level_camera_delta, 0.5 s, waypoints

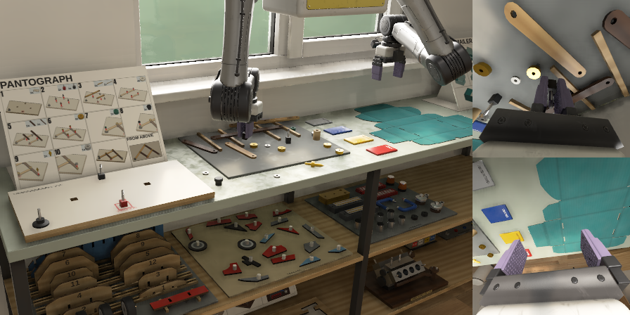R 549 410 1808, 0 100 0, 87 0 50, 94. L 40 547 1549, 0 100 0, -92 0 40, 15. Base. Camera 600, 1 38 93, 100 -2 0

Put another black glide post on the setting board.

R500500500 L407489407499437500485 B500500500
